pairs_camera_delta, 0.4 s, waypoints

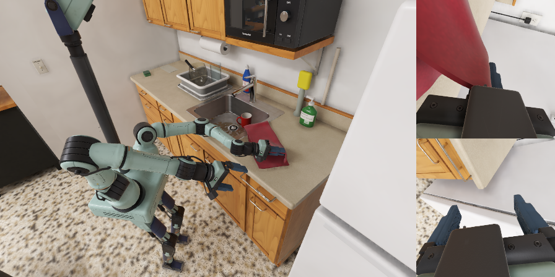R 110 156 805, 84 25 49, 47 -77 -43, 94. L 366 65 1037, 99 9 6, 11 -78 -61, 8. Camera 1706, -10 -77 -63

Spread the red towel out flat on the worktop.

R: position x=+0 y=+0 z=+0 | L: position x=-18 y=+37 z=+4 rotation rx=+0.9 ry=-4.4 rz=+5.1 grip=-7
